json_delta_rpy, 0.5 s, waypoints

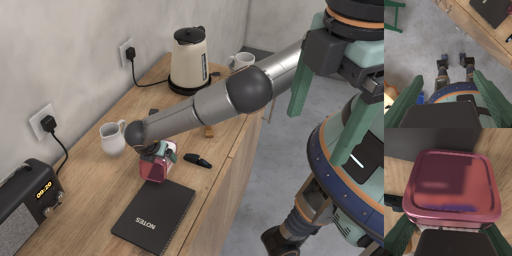R 461 -352 48, -29 -39 -87, 80 -61 0, 73. L 347 53 492, 0 0 -100, 0 -100 0, 80. Camera 591 263 764, -25 -68 -69, -94 35 0

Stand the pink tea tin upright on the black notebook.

{"right": {"position": {"x": 7.1, "y": 17.9, "z": 52.5}, "rotation": {"roll": 8.7, "pitch": -2.5, "yaw": 3.9}, "grip": 0.79}, "left": {"position": {"x": -0.5, "y": 0.2, "z": 0.4}}}
